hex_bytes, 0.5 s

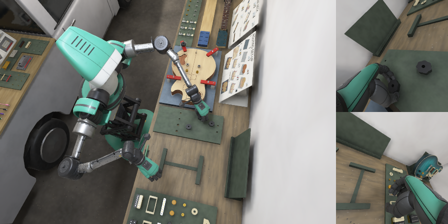R -155 1096 200, 0 100 1, 79 1 -62, 28, tips 15 25 124, 21 68 125, 4 69 125, -12 69 122, -27 71 109. L 115 1283 568, 0 100 1, -66 0 75, 31, tips 15 -22 124, 24 -69 125, 7 -68 125, -10 -40 59, -21 -40 54. Base. Camera 1303, -7 90 43, 100 8 0

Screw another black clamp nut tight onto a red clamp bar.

800800800800800800B4E800800800800800800800800800800800800800800800816806660800800800D3A8008008008008008008008008007F57EC7E97FB7F47EC800800800
